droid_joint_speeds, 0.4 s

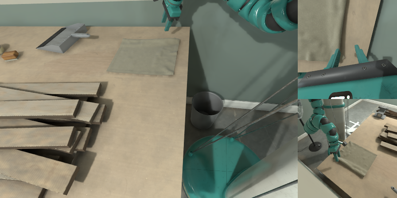R joints -28 10 31 30 62 -38 -21, 642 -23 911, 38 8 -92, 88 -34 34, 46. Torso joints 667. Camera 15 465 1318, 55 -29 -79, -56 -82 -9

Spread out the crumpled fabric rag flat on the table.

[-0.70, 0.16, -0.10, -0.34, -0.54, 0.05, -0.07, 0.58, 0.000]
